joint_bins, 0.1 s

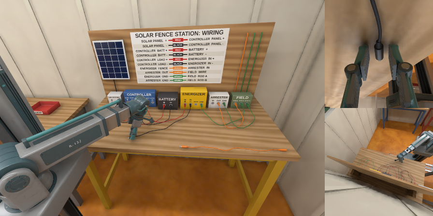R joints -55 87 50 50 11 -106 -149, 295 421 20, -34 -16 -93, 42 -91 0, 28. Torso joints 630. Base. Camera 596 -264 673, -13 83 -54, 99 12 -5

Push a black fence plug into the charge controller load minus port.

128 128 128 128 128 128 128 0 128 128 128 128
